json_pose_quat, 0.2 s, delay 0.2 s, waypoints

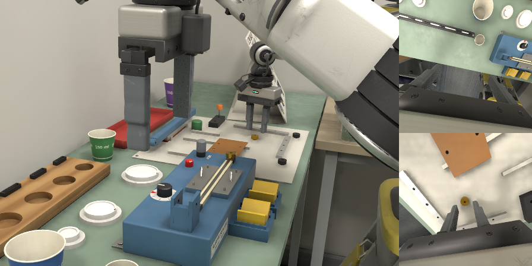R 344 -418 860, 0 0 -100, 97 -25 0, 34. L 302 394 1112, 0 0 -100, 0 -100 0, 110. Base. Camera 122 837 1261, 28 -90 -32, -95 -31 4
{"right": {"position": [0.344, -0.418, 0.860], "rotation": [0.001, 0.792, 0.611, -0.001], "gripper": 0.034}, "left": {"position": [0.302, 0.394, 1.112], "rotation": [0.000, 1.000, 0.001, 0.000], "gripper": 0.110}, "base": [0.000, 0.000, 0.000]}

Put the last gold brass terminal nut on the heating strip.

{"right": {"position": [0.344, -0.419, 0.844], "rotation": [-0.001, 0.794, 0.608, 0.002]}, "left": {"position": [0.302, 0.393, 1.113]}}
